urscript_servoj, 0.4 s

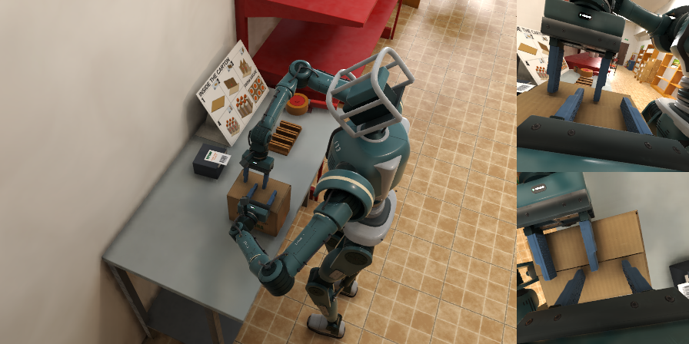R joints 100 4 -103 93 99 -62 -1, 394 112 1043, 1 26 -97, 100 -3 0, 66. L joints 58 71 -93 110 -2 52 -124, 345 134 1043, -3 -100 -4, -100 3 0, 66. Torso joints 484. Base. Camera -48 1089 2432, 25 -58 -78, -92 -39 -1
servoj([1.7386, 0.0784, -1.7970, 1.6310, 1.7356, -1.0869, -0.0239]) # right
rq_move(101) # right
servoj([1.0156, 1.2313, -1.6283, 1.9111, -0.0370, 0.8997, -2.1602]) # left
rq_move(102) # left
set_torso([0.484])
set_base([0.000, 0.000, 0.0000])

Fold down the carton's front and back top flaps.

servoj([1.7341, 0.0778, -1.7996, 1.6284, 1.7344, -1.0839, -0.0265]) # right
servoj([0.9951, 1.2115, -1.6280, 1.8882, -0.0318, 0.9075, -2.1855]) # left
rq_move(101) # left
